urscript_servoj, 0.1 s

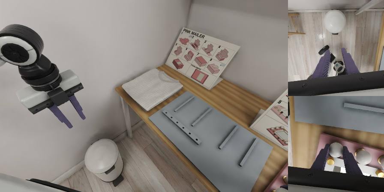R joints 36 92 -65 118 -102 64 -23, 301 -436 50, 0 0 -100, 79 -62 0, 41. L joints 101 77 -93 133 97 -94 -64, 318 303 223, 0 0 -100, 86 -51 0, 36. Torso joints 377. Base. Camera 147 20 587, 67 16 -72, 23 -97 0
servoj([0.6289, 1.6124, -1.1274, 2.0670, -1.7873, 1.1241, -0.3957]) # right
rq_move(174) # right
servoj([1.7700, 1.3509, -1.6259, 2.3246, 1.6980, -1.6427, -1.1233]) # left
rq_move(184) # left
set_torso([0.377])
set_base([0.000, 0.000, 0.0000])

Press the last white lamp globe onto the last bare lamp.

servoj([0.6275, 1.6142, -1.1278, 2.0690, -1.7883, 1.1176, -0.3942]) # right
rq_move(194) # right
servoj([1.7716, 1.3489, -1.6249, 2.3228, 1.7002, -1.6445, -1.1230]) # left
set_base([0.000, 0.000, 0.0001])
